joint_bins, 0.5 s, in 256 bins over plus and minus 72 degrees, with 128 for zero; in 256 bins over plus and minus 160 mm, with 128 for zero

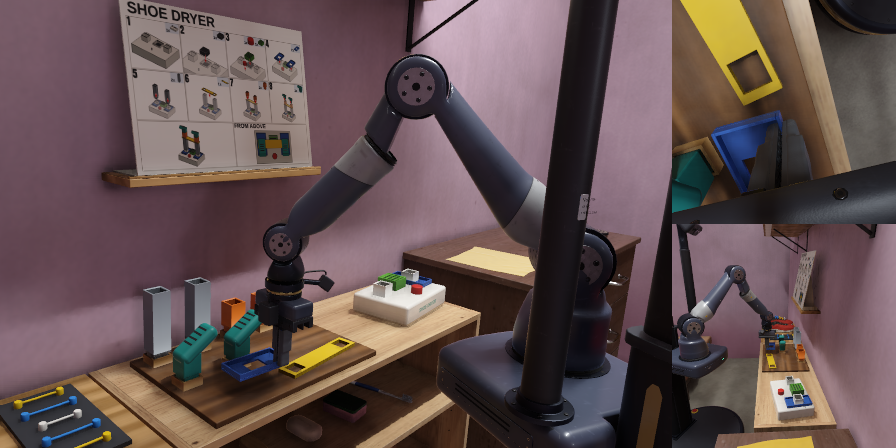R joints -57 51 86 0 42 125, 320 397 781, 0 1 -100, -93 -37 -1, 2. Torso joints 465. Base. Camera -557 690 1227, 89 -40 -20, -40 -92 5

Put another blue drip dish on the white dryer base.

128 126 129 127 128 129 0 128 128 128 128
